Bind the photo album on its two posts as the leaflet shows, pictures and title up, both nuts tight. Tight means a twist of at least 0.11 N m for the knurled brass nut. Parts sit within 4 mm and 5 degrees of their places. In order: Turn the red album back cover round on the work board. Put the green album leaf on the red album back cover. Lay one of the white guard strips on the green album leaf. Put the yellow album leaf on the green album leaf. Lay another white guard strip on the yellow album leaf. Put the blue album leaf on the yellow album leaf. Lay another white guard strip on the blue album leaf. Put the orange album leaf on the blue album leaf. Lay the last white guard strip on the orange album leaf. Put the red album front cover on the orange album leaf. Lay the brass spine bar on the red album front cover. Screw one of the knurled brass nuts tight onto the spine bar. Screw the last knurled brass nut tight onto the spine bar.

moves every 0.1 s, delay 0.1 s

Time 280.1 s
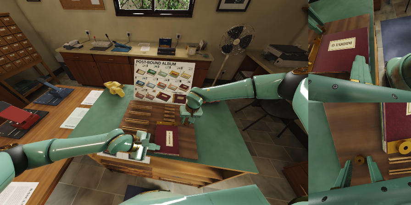C546 R550635339500600500400500506034e598540306 L507628299576564513478545413000e396582271 E493546

R500504500
hold
hold
R500501500500500500480
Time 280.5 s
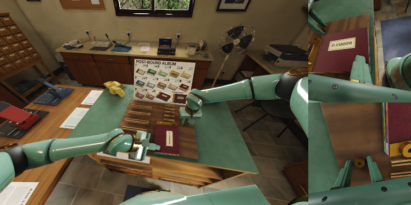C546 R550636339500600501400500506034e598540306 L507627299576564513478545413000e396582271 E493546

hold
hold
hold
R500499500
R500494500500500500492
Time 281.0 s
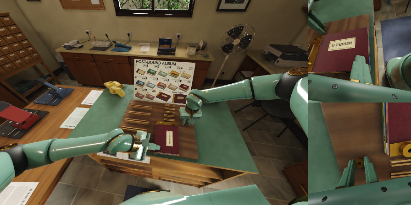C546 R550636339500600500400500506021e598540306 L507627299576564513478545413000e396582271 E493546

R500486500
R499478500
R492474501499498500500
R481475501499495500500
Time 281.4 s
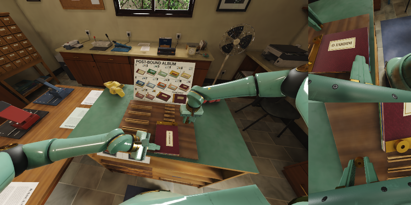C546 R550629340500600501400500506021e599535305 L507627299576564513478545413000e396582271 E493546

R470482502500493500500
R461491503500491500500
R455498503500489500500
R452501503500488500500
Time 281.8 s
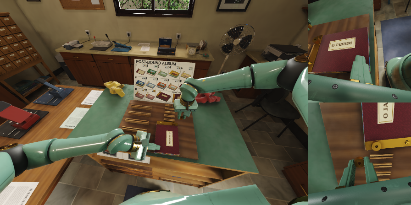C546 R536622341500600500400500494021e588533310 L507627299576564513478545413000e396582271 E493546

R453502502500488500500
R454502502500489501500
R462503502500491501500
R474502502501493501500
